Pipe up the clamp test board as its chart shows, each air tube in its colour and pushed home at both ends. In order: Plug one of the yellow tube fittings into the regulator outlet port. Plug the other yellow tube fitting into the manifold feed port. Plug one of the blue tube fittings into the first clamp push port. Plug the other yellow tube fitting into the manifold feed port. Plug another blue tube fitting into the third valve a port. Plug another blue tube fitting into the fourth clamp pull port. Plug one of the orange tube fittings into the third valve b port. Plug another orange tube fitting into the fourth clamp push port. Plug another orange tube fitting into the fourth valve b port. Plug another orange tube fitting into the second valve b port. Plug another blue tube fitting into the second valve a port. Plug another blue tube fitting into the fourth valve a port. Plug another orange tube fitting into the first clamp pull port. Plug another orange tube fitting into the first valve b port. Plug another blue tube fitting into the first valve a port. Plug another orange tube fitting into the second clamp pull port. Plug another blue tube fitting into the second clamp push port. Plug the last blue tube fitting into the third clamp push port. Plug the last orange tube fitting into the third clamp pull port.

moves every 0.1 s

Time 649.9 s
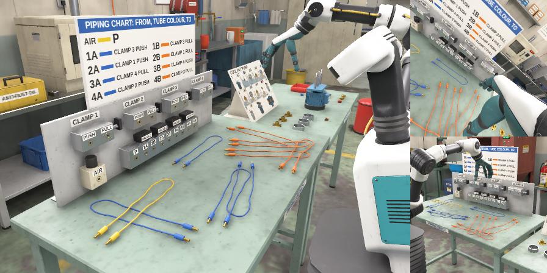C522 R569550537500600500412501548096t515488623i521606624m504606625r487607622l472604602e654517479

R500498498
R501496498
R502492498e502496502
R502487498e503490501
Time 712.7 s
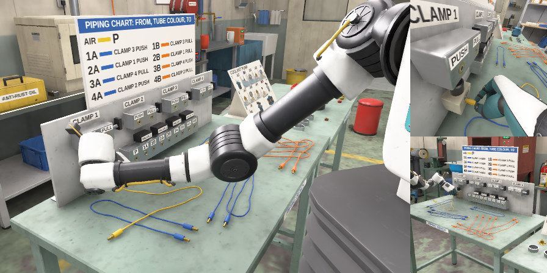C522 R430617450458587525552500585000t509541623i516557626m507544565r490542558l478541552e515572402

Rt506502500m500500502
Rt508501500i500495499m500500502r500499502l501500502
Ri500496499m500500503r500499502l500500502
Rt509500501
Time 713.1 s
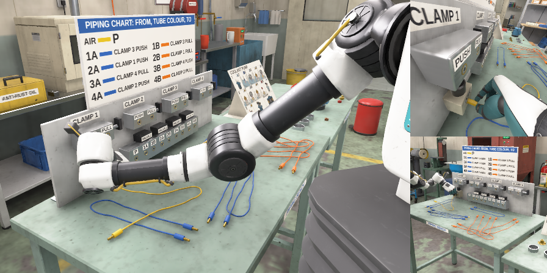C522 R430617451458587526552500585000t507541623i516558626m507544568r490541561l479540555e515572402

R497500500t508497501i500499499m500500502r500500502l500500502
R498500500t509491502i500504500m500500502r500499503
R498501500t508488502i499508500m500500502r500498503l500500502
Rt507489501i499508500m500500502r500499503
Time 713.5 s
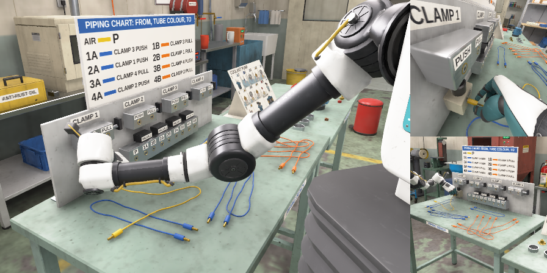C522 R429617451458587526552500585002t511535624i516560626m507544570r490540563l479540557e515572402

R499498499t503493500m499500502l500500502
R500497499t501497500m499500502r500501502l500499502
R499497500
R499498501m500500501
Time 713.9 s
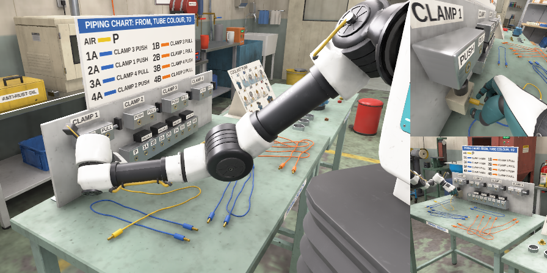C522 R428618451457587526552500585013t515527625i515566626m506544573r490540566l478539559e514571402

Rt500501500m500499501
hold
hold
hold
R501498499t500506500i501494500
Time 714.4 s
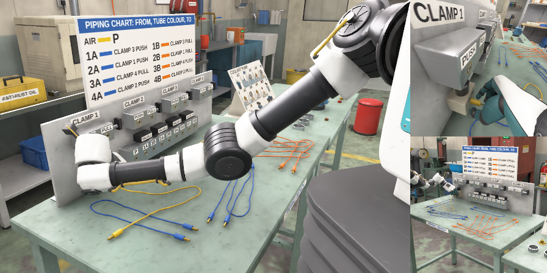C522 R428618451457587526552500585012t516528625i515566626m506543574r490540566l478539560e514571401

hold
Ri500494500
Rt499505500i500494500
Rt500505500i500499500
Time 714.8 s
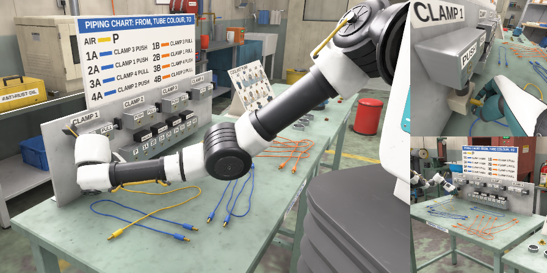C522 R428618451457587526552500585003t515534625i515561626m506543574r490540566l478539560e514571401

Rt499505500
Rt500502499i501495499
Rt501508497i502487496m500500499r500500498l501500499
Rt501515494i503480493m500500497r500500497l501500497
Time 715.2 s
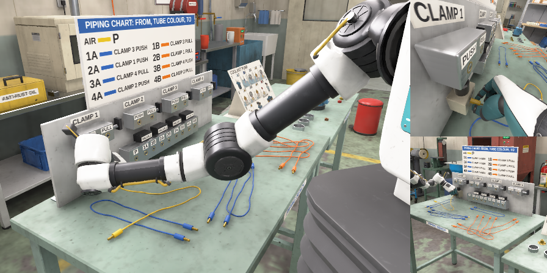C522 R428618451457587526552500585000t515536624i516559626m506543574r490540565l479539559e514571401

Rt502520492i504477490
Ri504478491m500500497r500500497l501500497
Rm500500497r500500497l500500498
Rm500500497l500500498
Rm500500497r500500497l500500498
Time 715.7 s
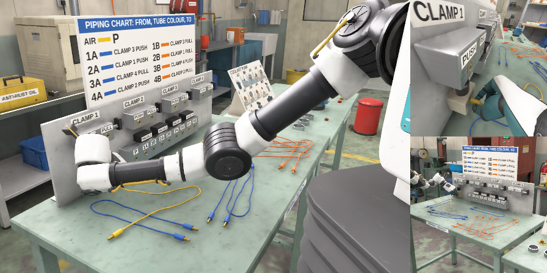C522 R428618451457587526552500585000t515537624i516558626m506544569r490540561l479539555e514571401

hold
Rm500500497r500501497l500501498
hold
Rm500500497r500501498l500501498
hold
Rm500501497r500501498l500501499
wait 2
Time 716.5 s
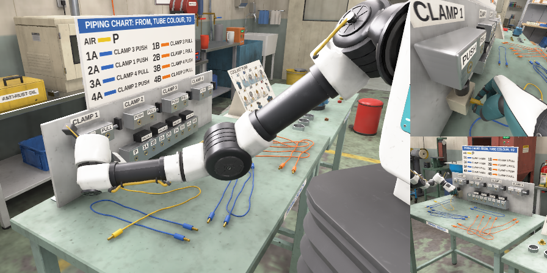C522 R428618451457587526552500585000t515537624i516558626m506545563r490542556l478541551e514571401

Rr499501499l500501499
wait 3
R502497499
R503497498
R504497498t501515494i503481493r500501500
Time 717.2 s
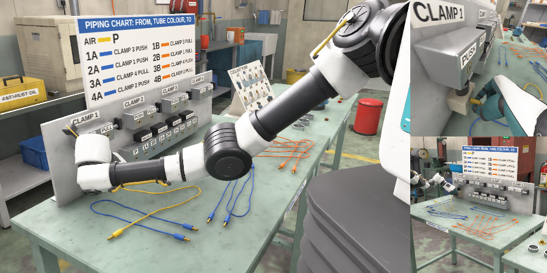C522 R428618451457587526552500585000t516537624i516558626m506545563r490543556l478542550e514571401

R504497497t501513495i503483494
Rt501515494i503481492
R504497497t501518493i504479491
Rt501519493i504478491
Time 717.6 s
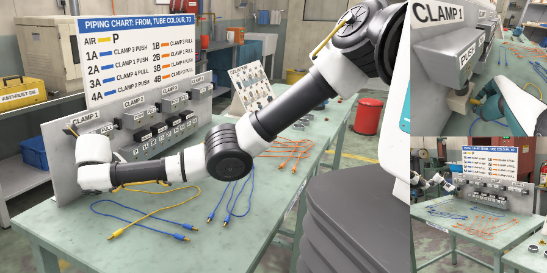C522 R428618451457587526552500585000t516537624i516558626m506545563r490543556l478542550e515572402

hold
hold
hold
R502497498
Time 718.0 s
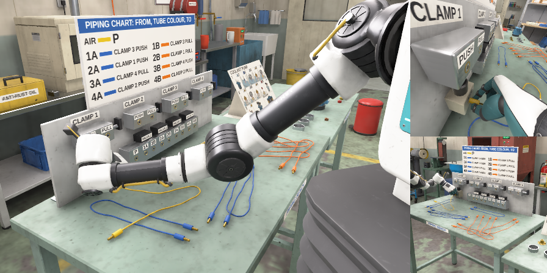C522 R428618451458587526552500585000t518537624i520558626m506545563r490543556l478542550e515572402

Rt500510497i499488496
R501497498t500499500i500499500
R501497499t500498500i500502500
R500497499t500496500i501504500
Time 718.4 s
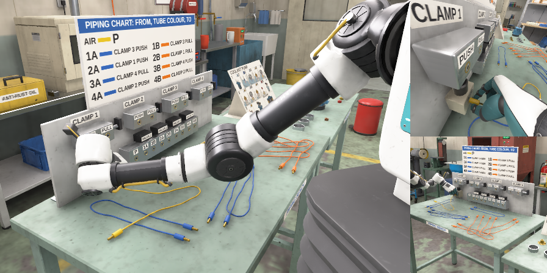C522 R428618451457587526552500585003t518535624i520561627m506545563r490543556l478542550e515572402

Rt499490500i499509499m500499503r500499502l500499501
Rt499491500i498508499m500499507r500496504l501497503
Rt498494500i497505499m500498507r500499505l500498504
Ri497500500m500500506r500499503l501499506
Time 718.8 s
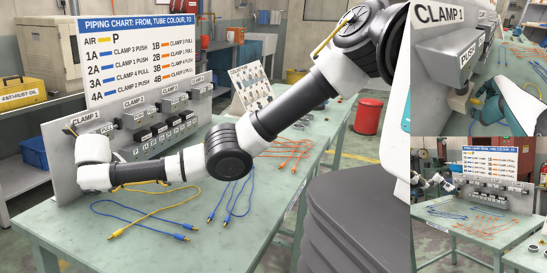C522 R428617451457587526552500585014t516526624i518569626m506543569r490541560l478540554e514571401

R502498500i497499500m500500505r500501505l501499505
Rt499500500i498499500
Rl500500502
R502498500r500500502
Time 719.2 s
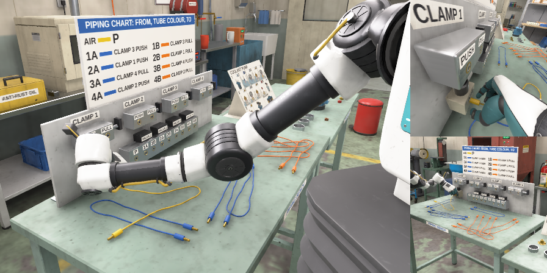C522 R428618451457587526552500585014t515526624i515568626m506543573r490541564l479539559e514571401

Rm500500501l500500501
Rr500499501
Rr500499501
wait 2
R507490495500498500500
R513482490500495500500
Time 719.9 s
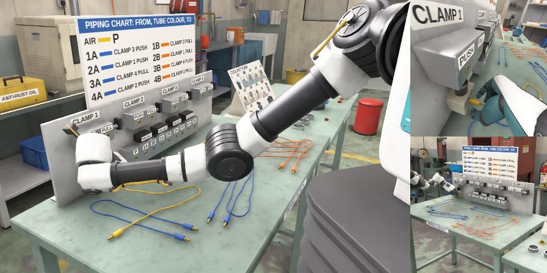C522 R429617451457587525551500586014t515526624i515568626m506543574r490540566l479539559e516572402

R518479484500490500500
R520481479500485500500
R519486478500482500500
R516490480500482500500
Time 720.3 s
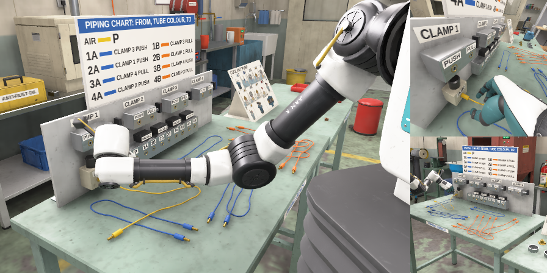C522 R436610443453587517534500594014t515526624i515568626m506543574r490540566l479539559e529581408

R513494481500482500500
R511496482500482500500
R510497483500481500500
R510497484500481500500
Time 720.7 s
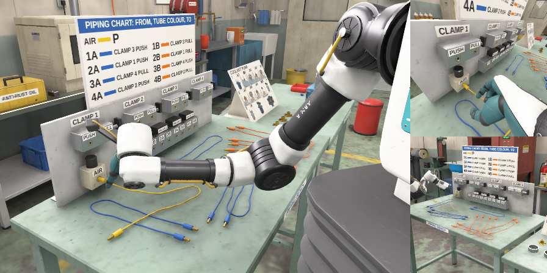C522 R441608435451587504509500600014t515526624i515568626m506543574r490540566l479539559e541584413

R509498484500482500500
R509500484500482500500
R508502484499482500500
R508502485499482500500
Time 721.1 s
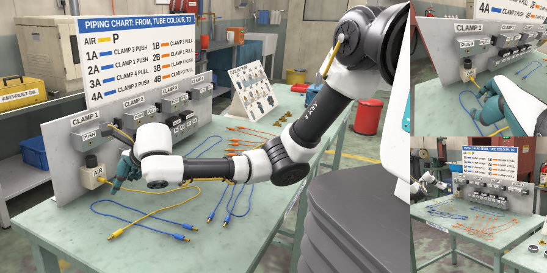C522 R444609428451587491483500599014t515526624i515568626m506543574r490540566l479539559e550585419

R507502485500482501500
R507503485500481501500
R506504486500481500500
R505504487500482500500
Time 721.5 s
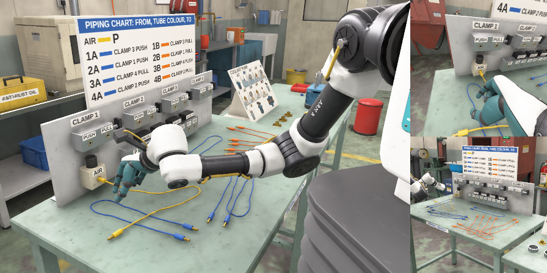C522 R447611422455587479458500591014t515526624i515568626m506543574r490540566l479539559e558583426

R504505487500482500500
R504507486500482500500
R504509487500482500500
R504510487499482500500
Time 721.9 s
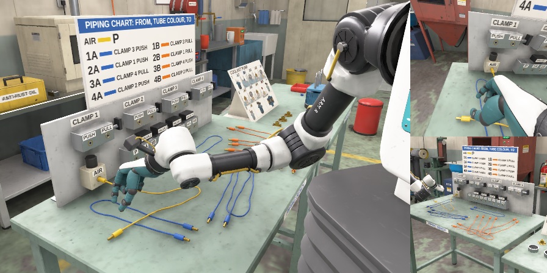C522 R449614416462587468436500577014t515526624i515568626m506543574r490540566l479539559e562580431

R503512488500483500500
R502513489500486500500
R501514490500489500500
R500513492500492500500
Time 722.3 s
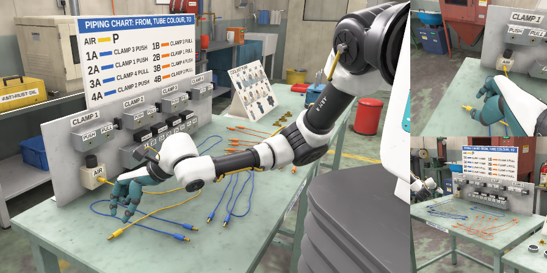C522 R450620412469587461422500562014t515526624i515568626m506543574r490540566l479539559e564579432

R500508495
R500502498
hold
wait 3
R499499499
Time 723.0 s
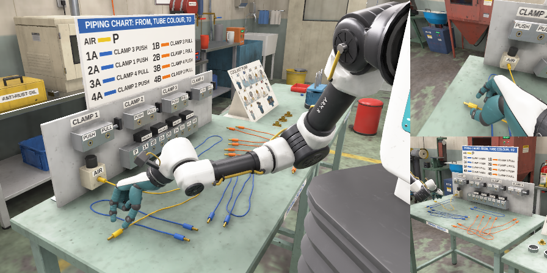C522 R450622411471587460420500559014t515526624i515568626m506543574r490540566l479539559e564580431

hold
R499499498
hold
hold
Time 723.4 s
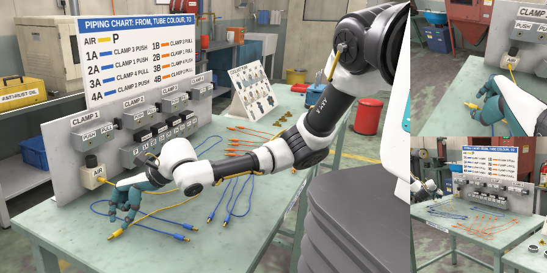C522 R449622411471587460420500559014t515526624i515568626m506543574r490540566l479539559e563581431

hold
R499502498
R499506497
R498508496
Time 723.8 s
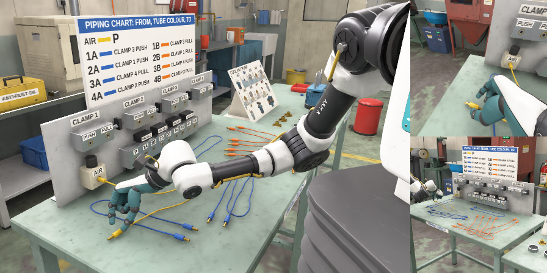C522 R449624410471587460420500559014t515526624i515568626m506543574r490540566l479539559e563582429

R499508497500501500500
R500508498
R501507499
R500505499
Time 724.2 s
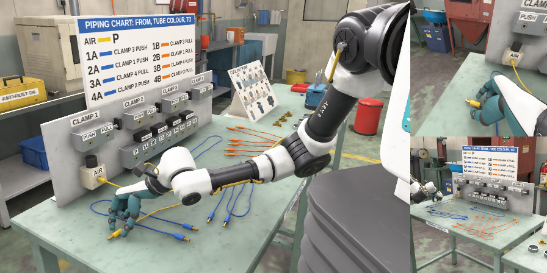C522 R449628410470587460420500560014t515526624i515568626m506543574r490540566l479539559e563583426

R500504499
R500503499
hold
hold
R500502499t500505500i500494500
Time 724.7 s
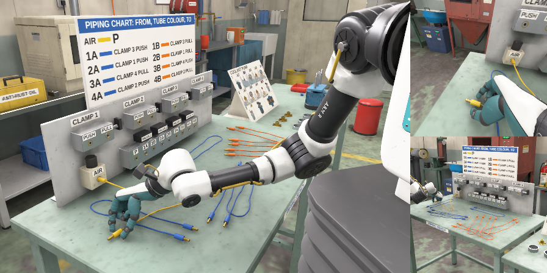C522 R449629410470587460420500560014t515526624i515568626m506543574r490540566l479539559e563584425

hold
Ri500493500
Rt499504500i500492499
Rt499504500i500492499
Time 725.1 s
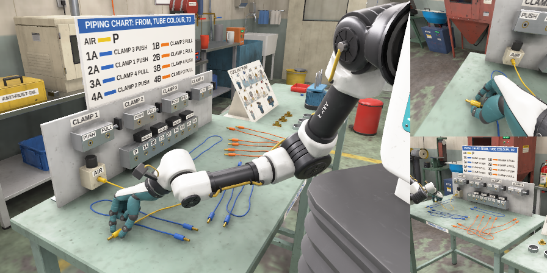C522 R449629410470587460420500560006t516531624i516562626m506543574r490540566l479539559e563584425

Rt499504500i501493499
Rt499505500i501495500
Rt499502499i500498499
Rt499506498i501494498m500500498r500500499l500500499
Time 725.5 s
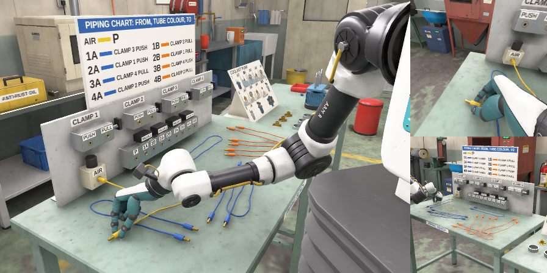C522 R449629410470586460420500560001t516533625i516557626m506543574r490540566l479539559e563584425

Rt500511496i502490496m500500497r500500497l501500497
Rt500512496i502490496m500500497
Ri502489496m500500497r500500497l501501497
R501501500500500500500m500500497r500500497l501500497
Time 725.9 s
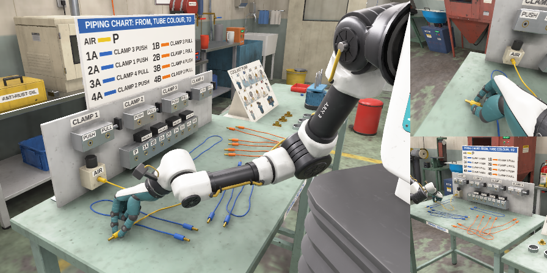C522 R449629410470587460420500560000t517534624i517555625m506543571r490540563l479539556e563584425

Rm500500497l500500498
Rm500500497r500500497l500500498
hold
R500499499m500500497r500501497l500501498
R500496499
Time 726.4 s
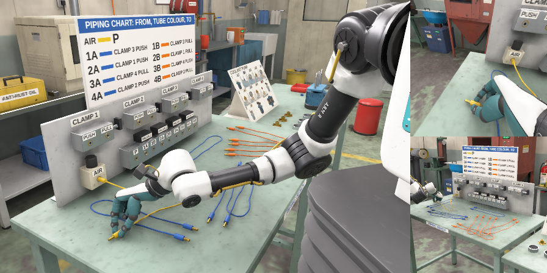C522 R449629410470586460420500560000t517534624i517556625m506543567r490540559l479540553e563584425

R500492498m500500497r500501498
R500488498t500508498i500493498m500501498r500501498l500501499
R501485501500501500500t500504499i499496499r500502499
R504481506500503500500i500496499m500501501r500501501l500501501
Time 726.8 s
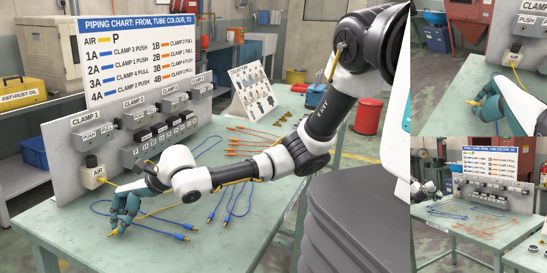C522 R449625410470586460420500561001t516534624i516556626m506544564r490542557l479541552e563583427

R508477513500507500500t501505499m500500502
R512476520500513500500i501495498l500500502
R514478525500517500500
R513481527500518500500i501494498m500500501r500500501
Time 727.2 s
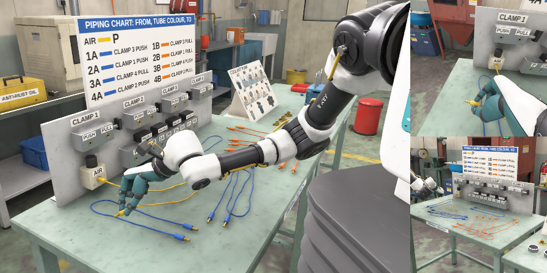C522 R453616418464586465431501573001t516534624i516556625m506544566r490542558l478541553e566575438

R512485527500518500500t501507498
R511488527500518499500t501508498i501493498m500500499r499500499l501500499
R511491526500518499500t501509497i501491497m500500498l500500498
R509493525501518500500t501510497i501490496r500501498
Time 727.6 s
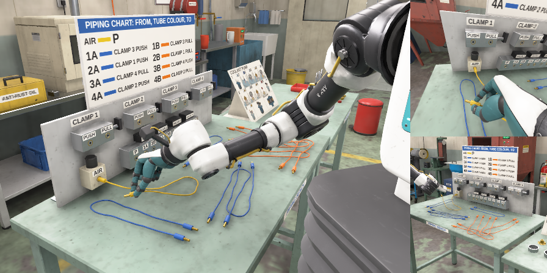C522 R457612428457586474449501586000t516535624i516556625m506544566r490542558l479541553e567566447

R509494526501518500500t501508498i501491497m500501498r500501498l500501498
R509495526500518500500t501507498i501493498
R508496528500519499500t501504499i501496499m499500500r500499500l501500500
R506497528501518499500m500499502r500499502l501499502
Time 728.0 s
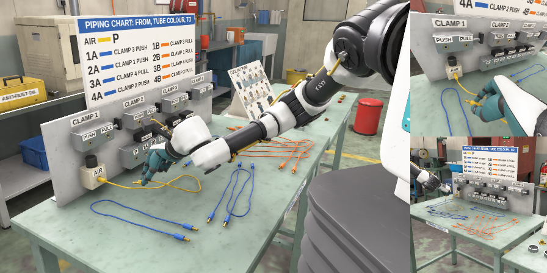C522 R461610442451586487477501597001t516535624i516556626m506545564r490543556l478542551e565561451

R505498528501518500500
R505499528500518500500
R504500529500519500500m500500501r500500501l500500501
R503500528500518499500m500500501
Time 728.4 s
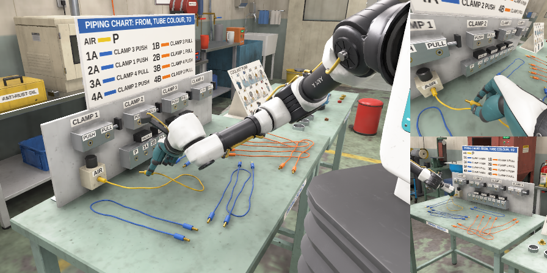C522 R463610454450586500502501600001t517534624i517556626m507544566r490542559l479541553e563558453

R502502528500518499500
R499503529501518500500
R497506530501519500500
R494507531500519500500
